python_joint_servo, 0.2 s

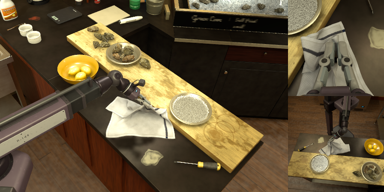R joints 47 49 61 -52 -65 -108, 409 -585 144, -24 -80 -55, -96 29 0, 3. Torso joints 752. Camera -454 -525 1093, 69 -3 -72, 2 -100 6
arm.servo_j([0.815, 0.049, 0.061, -0.914, -1.139, -1.879])
arm.gripper.move(0.003)
torso.move(0.752)

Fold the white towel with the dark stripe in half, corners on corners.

arm.servo_j([0.863, 0.059, 0.070, -0.897, -1.191, -1.859])
arm.gripper.move(0.005)
